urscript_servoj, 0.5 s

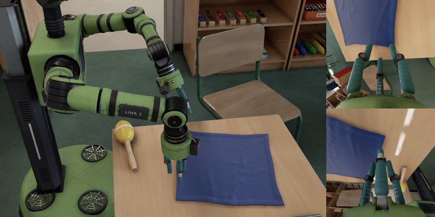R joints -14 117 0 80 123 -77 45, 414 -539 96, 6 5 -100, -81 -58 -8, 34. L joints 104 -15 -94 69 -94 61 6, 481 -262 103, 34 -42 -84, -94 -18 -28, 46. Torso joints 473. Camera 278 -1255 874, 10 79 -60, 99 -13 0
servoj([-0.2443, 2.0463, -0.0081, 1.3976, 2.1407, -1.3511, 0.7800]) # right
rq_move(171) # right
servoj([1.8141, -0.2644, -1.6330, 1.2059, -1.6405, 1.0694, 0.1000]) # left
rq_move(140) # left
set_torso([0.473])

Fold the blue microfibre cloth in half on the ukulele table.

servoj([-0.3900, 2.0059, 0.0154, 1.3756, 2.1244, -1.2224, 0.7954]) # right
servoj([1.7314, -0.3156, -1.7269, 1.1776, -1.7481, 0.9734, 0.2304]) # left
